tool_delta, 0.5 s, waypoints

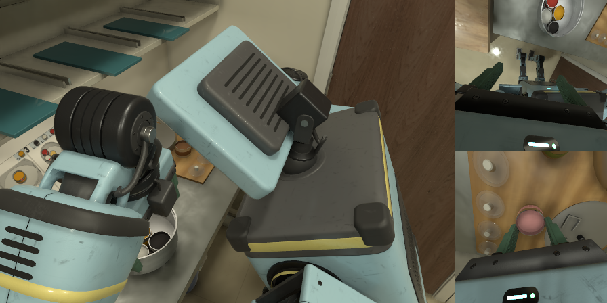R -59 667 1060, 0 100 0, -99 0 -15, 55. L -95 376 290, 6 98 20, 32 -21 92, 110. Base. Camera 1582, 2 63 78, 100 -4 0

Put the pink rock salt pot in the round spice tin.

R502501446499500500489 L500500500 B500500500
